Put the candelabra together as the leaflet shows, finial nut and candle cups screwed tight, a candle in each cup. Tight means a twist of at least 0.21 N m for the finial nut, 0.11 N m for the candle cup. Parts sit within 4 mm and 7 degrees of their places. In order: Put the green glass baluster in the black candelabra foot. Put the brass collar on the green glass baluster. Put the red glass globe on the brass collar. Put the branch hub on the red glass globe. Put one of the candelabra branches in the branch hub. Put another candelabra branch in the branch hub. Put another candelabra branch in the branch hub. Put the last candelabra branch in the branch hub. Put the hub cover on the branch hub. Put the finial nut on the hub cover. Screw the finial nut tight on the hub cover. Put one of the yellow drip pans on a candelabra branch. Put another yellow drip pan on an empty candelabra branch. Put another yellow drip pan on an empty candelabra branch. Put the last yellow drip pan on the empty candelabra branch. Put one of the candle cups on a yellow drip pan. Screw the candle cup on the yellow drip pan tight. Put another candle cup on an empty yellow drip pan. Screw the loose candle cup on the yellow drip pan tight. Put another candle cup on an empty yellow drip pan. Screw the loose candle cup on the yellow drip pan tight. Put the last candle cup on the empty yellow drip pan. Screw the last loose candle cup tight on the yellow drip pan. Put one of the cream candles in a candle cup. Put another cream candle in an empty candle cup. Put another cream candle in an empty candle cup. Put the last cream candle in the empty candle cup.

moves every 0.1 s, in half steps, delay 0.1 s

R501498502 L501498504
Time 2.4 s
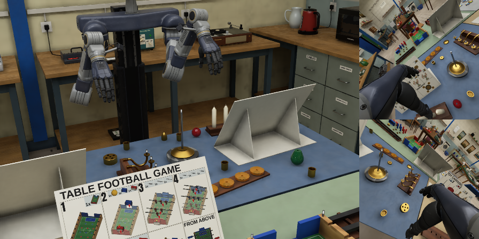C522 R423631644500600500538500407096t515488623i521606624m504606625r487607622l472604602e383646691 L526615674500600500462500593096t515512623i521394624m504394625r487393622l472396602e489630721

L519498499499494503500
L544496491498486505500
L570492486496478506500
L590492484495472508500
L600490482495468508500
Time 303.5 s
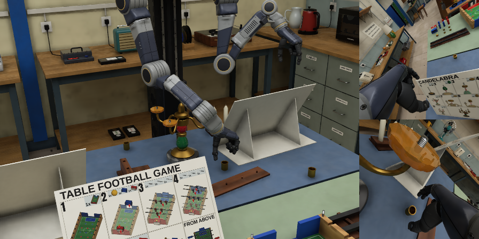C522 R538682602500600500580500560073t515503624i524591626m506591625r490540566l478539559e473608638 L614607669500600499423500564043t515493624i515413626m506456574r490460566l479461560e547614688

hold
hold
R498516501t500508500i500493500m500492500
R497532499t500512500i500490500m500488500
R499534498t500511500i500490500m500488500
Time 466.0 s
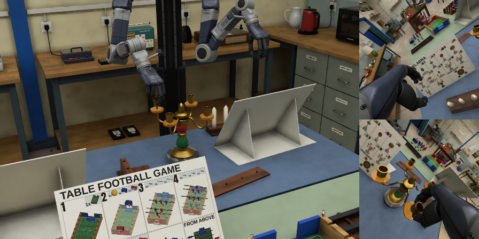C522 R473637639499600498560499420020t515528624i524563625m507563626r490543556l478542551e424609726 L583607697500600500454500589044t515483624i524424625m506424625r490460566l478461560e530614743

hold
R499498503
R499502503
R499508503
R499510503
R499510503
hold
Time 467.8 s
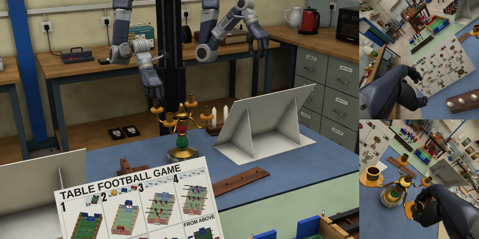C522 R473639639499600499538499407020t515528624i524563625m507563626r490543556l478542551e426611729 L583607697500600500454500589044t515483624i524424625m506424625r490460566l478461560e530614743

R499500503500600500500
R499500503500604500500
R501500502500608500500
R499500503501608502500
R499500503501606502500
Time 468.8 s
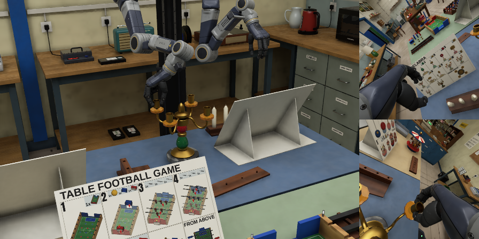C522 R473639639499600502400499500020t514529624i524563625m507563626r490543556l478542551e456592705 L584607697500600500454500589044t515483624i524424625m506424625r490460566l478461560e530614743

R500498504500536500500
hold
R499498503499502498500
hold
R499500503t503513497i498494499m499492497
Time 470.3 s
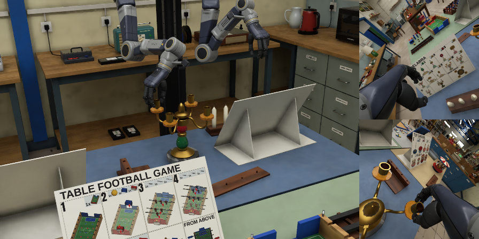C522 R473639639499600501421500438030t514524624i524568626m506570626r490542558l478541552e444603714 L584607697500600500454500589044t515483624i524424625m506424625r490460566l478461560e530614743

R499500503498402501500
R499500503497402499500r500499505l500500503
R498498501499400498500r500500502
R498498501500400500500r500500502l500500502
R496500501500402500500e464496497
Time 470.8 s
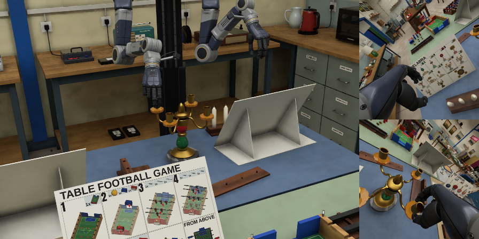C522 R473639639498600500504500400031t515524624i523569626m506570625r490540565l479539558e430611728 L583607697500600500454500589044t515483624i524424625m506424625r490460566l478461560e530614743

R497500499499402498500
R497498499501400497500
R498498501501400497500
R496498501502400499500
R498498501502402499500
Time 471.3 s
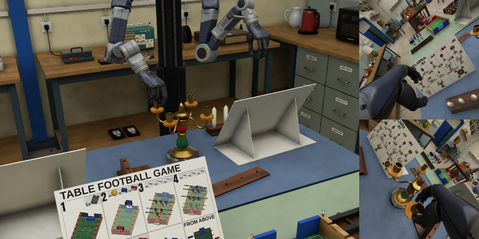C522 R473640639499600498588500453031t515524624i523569626m506570625r490540566l479539559e421607721 L583607697500600500454500589044t515483624i524424625m506424625r490460566l478461560e530614743

R498496501501418497500
R499496503501438497500
R499498503500464500500
hold
R499498503
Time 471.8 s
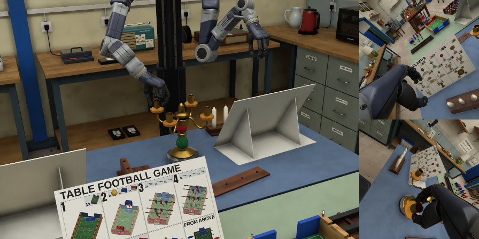C522 R473639639501600498600499509031t515524624i523569626m506570625r490540566l479539559e420596706 L583607697500600500454500589044t515483624i524424625m506424625r490460566l478461560e530614743

R499498503502500499500
R499498503
hold
Rt500503500i500496500m500497500
Rt500511500i500494500m500489500
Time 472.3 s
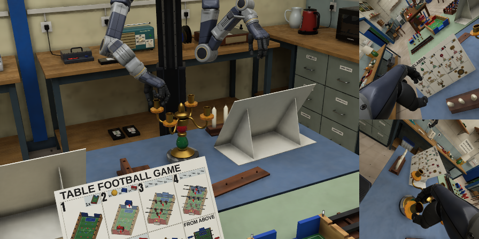C522 R473639639501600499600499509030t515524624i523569626m506570625r490540566l479539559e420596705 L583607697500600500454500589044t515483624i524424625m506424625r490460566l478461560e530614743

Rt500510500
Rt500498500i500494500m500495500
Rt500504499i500496499m500498499
Rt501512496i499494498m500496497r500500498l500500498
Rt502520494i499493497m500493496r500500497
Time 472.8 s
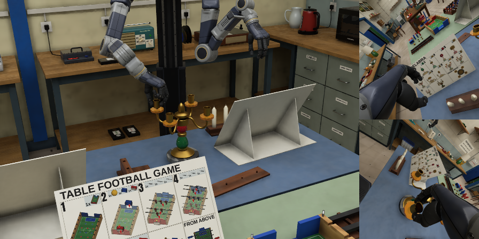C522 R473639639501600499600499509022t515526625i524564626m506563626r490540566l479539559e420596705 L584607697500600500454500589044t515483624i524424625m506424625r490460566l478461560e530614743

Rt502515496i499495498m500495498l501500497
R499498503500502500500t501513497i499494498r500500497
R500498504500520500500i499493498r500500497l501501498
R500498504498544501500r500500497l500500498
R500498504498570501500
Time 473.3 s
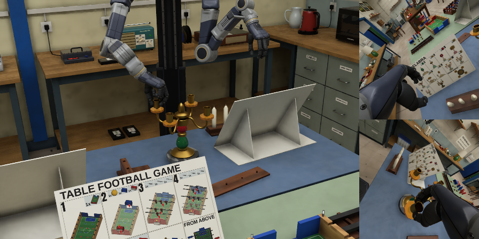C522 R473639639501600499600499498020t514528624i524565625m507563625r490540561l479540556e420597707 L583607697500600500454500589044t515483624i524424625m506424625r490460566l478461560e530614743

R499500503500590500500t503514496i499492498m499494497r500500497l500500498
R499500503500598500500t504516496m499493497l500501498
R501498502500600500500t505518495i498491498m499492497r500501497l500501498
R501498502500600500500l500501498
R503500501498600501500t504517495i498490497
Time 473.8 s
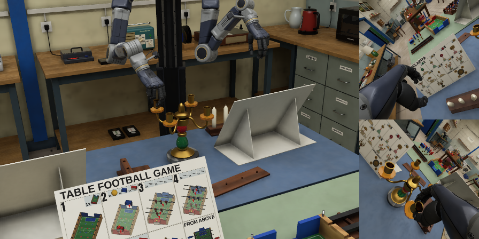C522 R472639639499600499563500423019t514529624i524565626m506562625r490541557l478541552e423609725 L583607698500600500454500589044t515483624i524424625m506424625r490460566l478461560e530614743

R503500501498600501500m500494498r499501499l500501499
R503500501498600501500
R502500499501602502500
R502500499501602502500r500502499
R501500497499600503500
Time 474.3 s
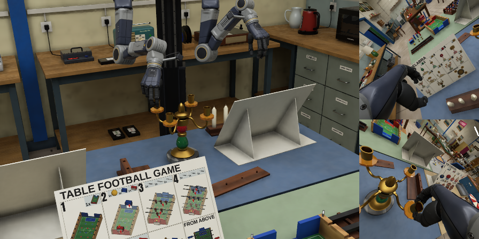C522 R472640639499600501474500403019t514529624i524564625m506562625r490542556l478542551e432610726 L583607698500600500454500589044t515483624i524424625m506424625r490460566l478461560e530614743

R501498497499600503500e556462433
R500498500500602500500
R499500498500602500500
R500500500501600502500
R499498503503598501500
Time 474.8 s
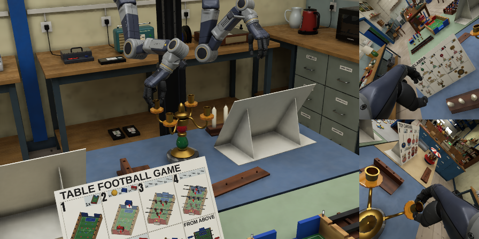C522 R472640639499600501406500465019t513529624i524564625m505562625r490543556l478542551e447600711 L584607697500600500454500589044t515483624i524424625m506424625r490460566l478461560e530614743

R499498503502584499500
R499498503502562499500
R499498503502536499500
Rt506518494
hold
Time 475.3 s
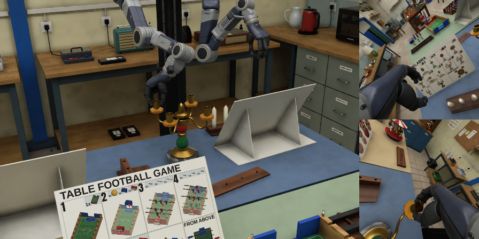C522 R472640639500600502403499523019t514529624i524564625m505562625r490543556l478542551e460584700 L584607697500600500454500589044t515483624i524424625m506424625r490460566l478461560e530614743

hold
R497498503500498500500t503514496i499492498m500496498
R497498503500492500500t501505499i499497499m500498499
R496498501500472500500t499499500i500501500m500501500
R496500501500448500500t499498500i500502500m500502500
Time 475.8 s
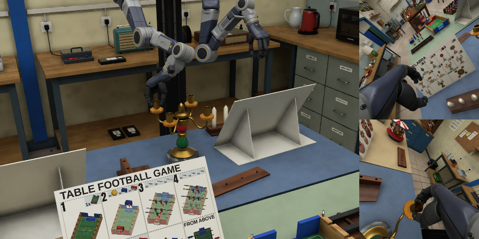C522 R473639639500600502401499517020t516528624i524565626m505562625r490543556l478542551e460585700 L584607697500600500454500589044t515483624i524424625m506424625r490460566l478461560e530614743

R498500501500422500500t499497500i500503500m500504500
R498500501500402500500t500496500i500504500m500504500
R500500504500392500500i500503500m500503500
R500498504500390500500i500501500m500503500r500499501l500499501e418556560
R500498504499390498500t500499500m500503500r500499502l500500503
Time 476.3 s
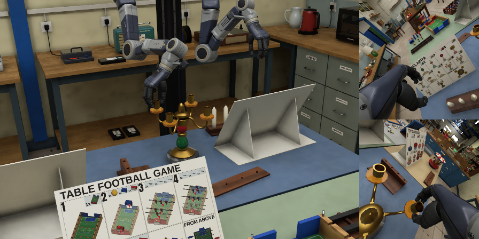C522 R472640639498600501422499438030t515524624i524570626m505567625r490543556l478542551e446601713 L584607697500600500454500589044t515483624i524424625m506424625r490460566l478461560e530614743

R499500503499392498500t500501500m501502500r500498506l500499504
R499500503500394500500t500501500r500499504l501497504
R500498500498396501500r500498506l501498505
R500498500497398499500r500499505e457506523
R498498501499400498500r500499503
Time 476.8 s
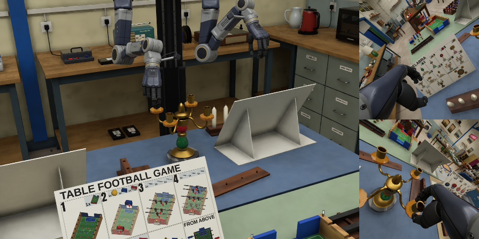C522 R473640639498600499511500401030t515524624i524570626m506569625r490540563l479539557e430610728 L583607697500600500454500589044t515483624i524424625m506424625r490460566l478461560e530614743

R496500501501400497500r500500502l500500501
R498500501501396497500
R498498501500394500500
R498498501500392500500
R498498501501404497500
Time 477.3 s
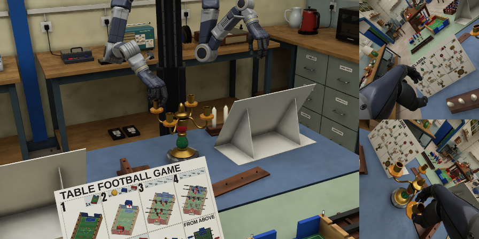C522 R473640639498600497589500454030t515524624i524570626m506569625r490540566l478539559e420606721 L583607697500600500454500589044t515483624i524424625m506424625r490460566l478461560e530614743

R498496501503424497500
R499494503501452497500l501500501
hold
hold
hold
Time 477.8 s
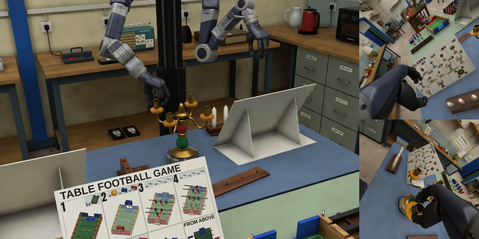C522 R473639639501600498600499501031t515524624i524570626m506569625r490540566l479539560e419597707 L583607697500600500454500589044t515483624i524424625m506424625r490460566l478461560e530614743

Ri500498500
R497500497501500502500t500509500i500494500m500491500
R498500494t500511500i500494500m500490500
Rt500504500i500494500m500495500
R500498500500504500500i500498499
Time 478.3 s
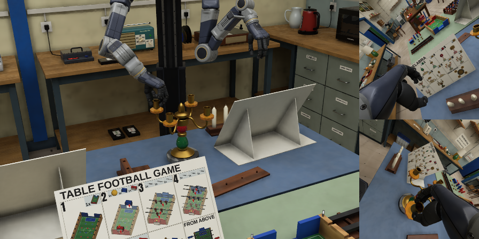C522 R472640638501600498600500501022t515527625i524565626m507564626r490540566l479539560e419597706 L583607697500600500454500589044t515483624i524424625m506424625r490460566l478461560e530614743

R498500501500524500500t500509497i499496498m500496498r500500499l500500499
R499500503500550500500t501516495i499494498m499493497r500500497l500500497
R500500504500578500500t501515496
R501498504500598500500r500500497l501500497
R501498504498606501500t501515496i499493498r500500497l501501497
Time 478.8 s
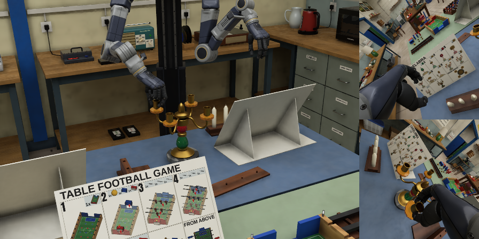C522 R472640638500600499590500457021t515528624i524564625m506564625r490540563l479539557e419603715 L583607697500600500454500589044t515483624i524424625m506424625r490460566l478461560e530614743

R501498504498606501500t502518495i498492498m500492497r500500497
R503498503498606501500i498491498m500491497r500500497l500500498e554526545
R501498502500608500500r500500497l500500498e573518532
R500500504500608500500l500500498e568504508
R501500504501606502500
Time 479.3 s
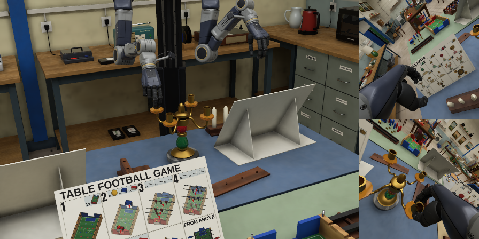C522 R472640639499600499521500402020t515528624i524564626m506563626r490540559l479540554e431611730 L583607697500600500454500589044t515483624i524424625m506424625r490460566l478461560e530614743

R501500504501606502500m500491496r499501498l500501499
R500500504501608502500
R500500504501610502500
R500500504501610502500r500502499l500501499
R500500504503608501500
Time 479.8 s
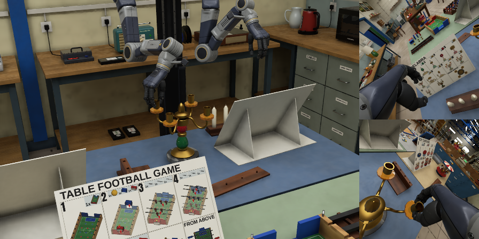C522 R472640639499600500421499439020t515529625i524564626m506563625r490541557l478541552e446605719 L584607697500600500454500589044t515483624i524424625m506424625r490460566l478461560e530614743

R500500504502608499500
R500498506500592500500
R500498506500570500500
R498498507502540499500
R498498507502514499500t501516495m500493497r500501500
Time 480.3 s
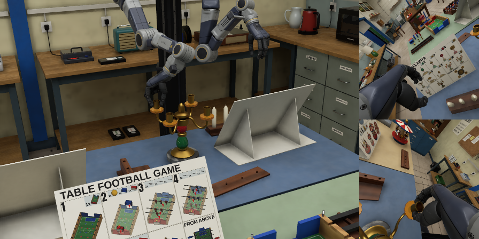C522 R473640639499600501401499514020t516529624i524564626m506563625r490542556l478542551e462587703 L584607697500600500454500589044t515483624i524424625m506424625r490460566l478461560e530614743

Rt501518495i498490497m500492497
hold
R497500503t500518495
Rt500515495i499492497m500493497
Rt500506499i499497499m500497499
R496500501500496500500t500499500i500501500m500501500
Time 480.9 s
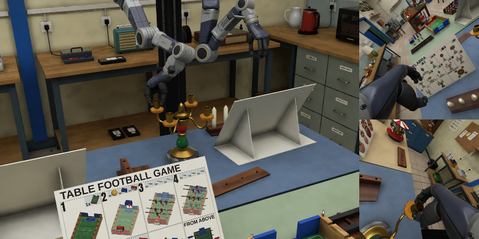C522 R473640640500600502402499520020t516529624i524564626m506563625r490543556l478542551e463585702 L584607697500600500454500589044t515483624i524424625m506424625r490460566l478461560e530614743

R496498501500476500500t500498500i500502500m500502500
R498498501498452501500t500497500i500503500m500503500
R498500501497426499500t500497500i500504500m500504500
R498500501499404498500t500497500i500504500m500505500r500498503l501498502
R497498503500392500500t499498500r500497504l501497503
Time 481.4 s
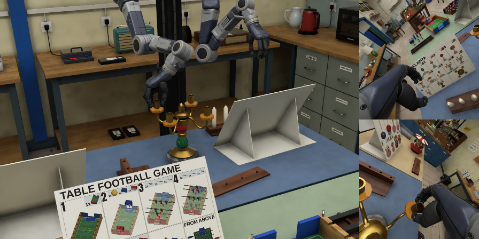C522 R473640639499600501403500476029t516525625i524569626m506568626r490543556l478542551e458594709 L584607697500600500454500589044t515483624i524424625m506424625r490460566l478461560e530614743

R499498503500390500500m500501500r500498507l500498505
R499500503500390500500t499500500
R498498501498390501500r500500504l500500502
R498498501498392501500i500499500r500500502l501500502
R500498500499394498500r500500502
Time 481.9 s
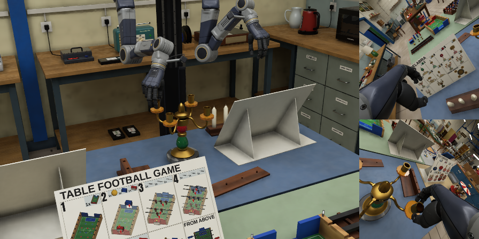C522 R473640639498600501462500407032t515523625i524570626m506570625r490540564l478539556e440610726 L583607697500600500454500589044t515483624i524424625m506424625r490460566l478461560e530614743

R500498500499396498500r500500502l500500502e459506516
R498498501497400499500l500500502
R496500501499400498500
R498500501502398499500
R497498499500394500500
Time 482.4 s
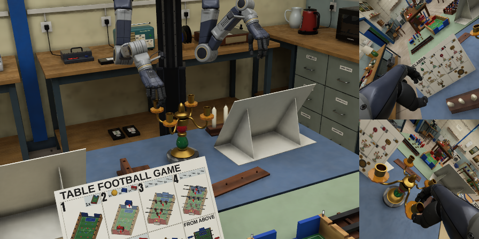C522 R473640639498600498564500423031t515523625i524569626m506570625r490540566l479539559e430611729 L583607697500600500454500589044t515483624i524424625m506424625r490460566l478461560e530614743

R497498499501392497500
R496498501501400497500
R498496501501418497500
R499496503502446499500
R499496503502476499500
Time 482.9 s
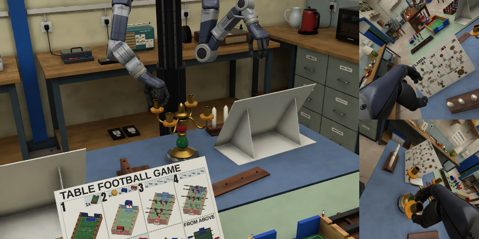C522 R473640639501600498600499499031t515523625i524569626m506570625r490540566l479539559e425601710 L583607697500600500454500589044t515483624i524424625m506424625r490460566l478461560e530614743

R500498504500494500500
hold
hold
Rt500506500i500494500m500492500
R498498501m500489500
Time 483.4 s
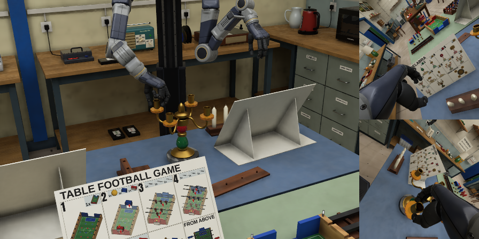C522 R473640639501600498600499506031t515524625i524569626m506569626r490540566l479539559e425599708 L583607698500600500454500589044t515483624i524424625m506424625r490460566l478461560e530614743

Rt500506500i500494500m500494500
Rt500502499i500498499
Rt500508498i499496499m500497498r500500499
Rt501515496i499493498m500493497r500500497l500500498
Rl501500497
Rr500500497
R499498503500510500500t501513496r500500497l501501497
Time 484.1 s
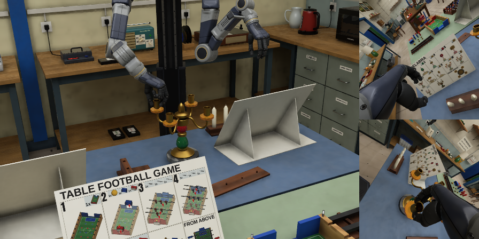C522 R473640639501600498600499505021t515528625i524564626m506563626r490540564l479539558e425599707 L583607697500600500454500589044t515483624i524424625m506424625r490460566l478461560e530614743

R499498503500530500500r500500497
R499500503500556500500r500500497l500500498
R501500502500580500500r500500497l500500498
R501500504500594500500t502514497l500500498
R501498504500598500500t502515496i498493498m499493497r500501498l500501498
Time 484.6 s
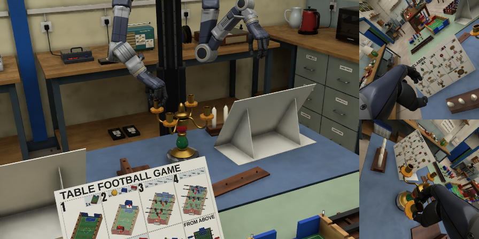C522 R473640639500600498597500474020t515528624i525564626m506563626r490540560l479540554e426605717 L583607697500600500454500589044t515483624i524424625m506424625r490460566l478461560e530614743

R501500502500598500500t503517495i498492497m499492496r500501498
R501500502500600500500t503518495m500491496l500501499
R501500502498600501500r499501499l500501499
R501500502499598503500m500492497
R501500502501598502500
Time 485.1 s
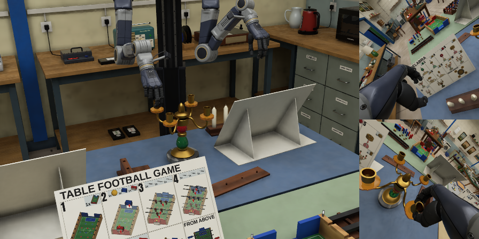C522 R472640639499600499528499404020t514528624i524563625m506562625r490541557l478541552e432612731 L583607697500600500454500589044t515483624i524424625m506424625r490460566l478461560e530614743

R501500502500600500500t504518495r500501499
R501498502500600500500
R501498502501600502500
R500498500501600502500
R500498500501600502500
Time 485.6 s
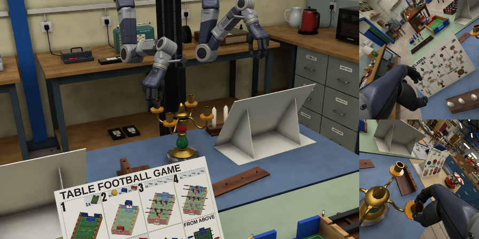C522 R472640639499600500439500420020t514528624i524563625m506562625r490542556l478541551e442607722 L583607697500600500454500589044t515483624i524424625m506424625r490460566l478461560e530614743

R501498502503600501500
R499498503503600501500
R499498503502590499500
R500498504502572499500
R500498504503550501500
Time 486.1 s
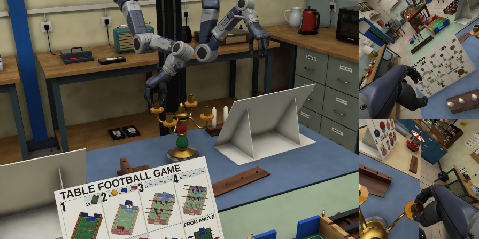C522 R472640639500600501400500500020t514528624i524563625m506562625r490542556l478541551e460591706 L584607697500600500454500589044t515483624i524424625m506424625r490460566l478461560e530614743

hold
R500498504500506500500t503515496m500493497r500501500
Rt503512497i499494499m500494498
hold
R499498503502498499500t501507499i499496499m500497499
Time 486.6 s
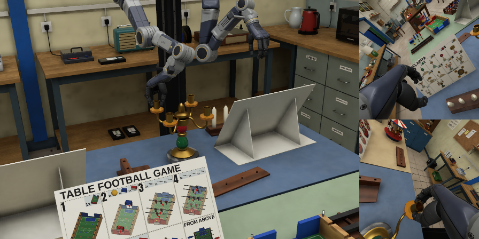C522 R473640639499600501403499522020t515528624i524564625m506562625r490543556l478541551e463584701 L584607697500600500454500589044t515483624i524424625m506424625r490460566l478461560e530614743

R499498503502496499500t500501500i500499500m500499500
R499500503500486500500t499499500i500501500m500501500
R497500503500466500500t499498500i500502500m500502500
R496500501499442498500t500496499i500503499m500504499
R498498501499420498500i500503499
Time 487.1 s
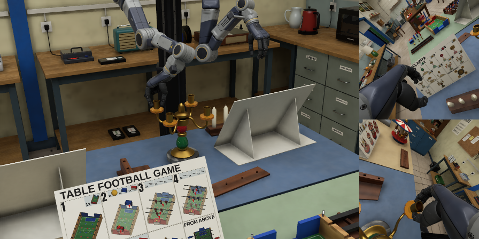C522 R473640639499600502401499514023t515527625i525566626m506564626r490543556l478541551e461588704 L584607697500600500454500589044t515483624i524424625m506424625r490460566l478461560e530614743

R499498503500406500500m500503500e437568553
R497500503498402501500t500499500m500503500r500499502l500499501
R497500503500400500500l501498502
R499498503500400500500r500497504l501498505
R501498502498400501500t500501500i499500500r500497504l500500504
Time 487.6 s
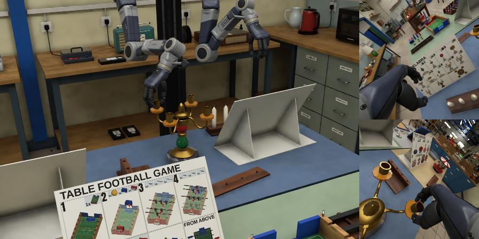C522 R473640639499600501422500438031t515523624i525569625m506569625r490542557l478541552e445605719 L584607697500600500454500589044t515483624i524424625m506424625r490460566l478461560e530614743

R499500503500400500500r500499506l500500503
R498500501500400500500l500500502
R498500501499400498500r500501503
R498500501499402498500r500500502l500500502
R496498501499402498500
